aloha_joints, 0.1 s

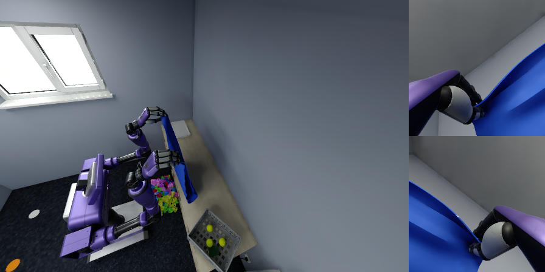R joints 103 -1 -14 100 -8 -73 14, 855 -202 1653, 99 0 -14, 14 0 99, 5, tips 27 61 219, 38 93 220, 7 91 220, -22 88 213, -48 92 191. L joints 103 6 -10 102 0 -73 12, 855 288 1653, 99 0 -15, -15 -1 -99, 4, tips 26 -62 219, 38 -91 221, 7 -93 221, -22 -88 213, -48 -91 192. Torso joints 229. Camera 765 -797 2450, 31 64 -70, 93 -37 8
[1.790, 0.104, -0.176, 1.773, 0.005, -1.268, 0.207, 0.03, 0.026, -0.062, 0.219, 0.038, -0.091, 0.221, 0.007, -0.093, 0.221, -0.022, -0.088, 0.213, -0.048, -0.091, 0.192, 1.799, -0.010, -0.248, 1.745, -0.133, -1.271, 0.253, 0.03, 0.027, 0.061, 0.219, 0.038, 0.093, 0.220, 0.007, 0.091, 0.220, -0.022, 0.088, 0.213, -0.048, 0.092, 0.191, 0.229]

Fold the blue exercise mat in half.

[1.792, 0.103, -0.176, 1.774, 0.002, -1.267, 0.208, 0.00, 0.029, -0.097, 0.207, 0.035, -0.073, 0.213, 0.008, -0.082, 0.216, -0.022, -0.088, 0.213, -0.048, -0.091, 0.192, 1.800, -0.011, -0.249, 1.746, -0.137, -1.268, 0.254, 0.00, 0.029, 0.097, 0.207, 0.035, 0.076, 0.214, 0.007, 0.083, 0.216, -0.022, 0.089, 0.213, -0.048, 0.093, 0.191, 0.230]
